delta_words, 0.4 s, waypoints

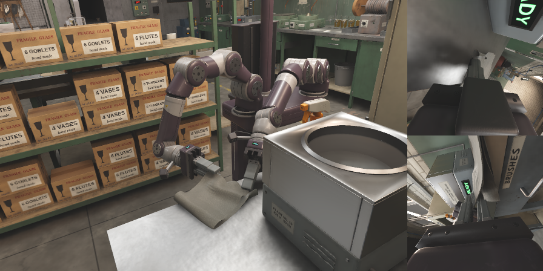R 1 466 688, 75 6 -66, -4 100 4, 15. L 90 474 629, -39 56 -73, -26 -83 -50, 0. Camera 1351, -3 44 90, 100 7 0

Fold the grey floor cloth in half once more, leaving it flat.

R right 17 up 1 near 15 tipaway 1 tipleft 1 L down 3 tipaway 0 open 2
